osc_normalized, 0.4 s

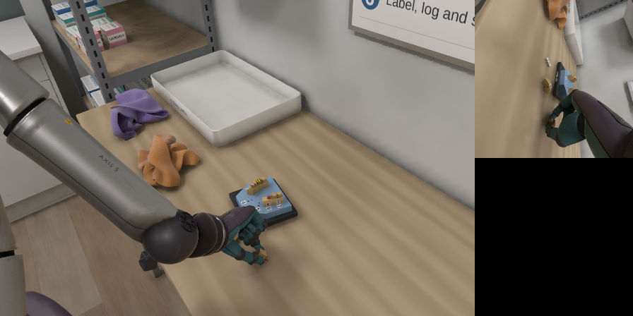R 457 -15 17, 36 -43 -83, 77 64 0, 4, tips 15 33 124, 16 59 126, 6 44 64, -10 42 58, -22 42 52. Camera 134 -365 604, 53 60 -60, 68 -72 -12

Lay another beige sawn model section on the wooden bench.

[0.000, 0.000, 0.000, 0.000, 0.000, 0.000, 0.70, -0.004, -0.076, 0.007, -0.013, 0.085, 0.006, 0.000, 0.000, 0.013, 0.002, -0.002, 0.014, -0.003, -0.006, 0.007]
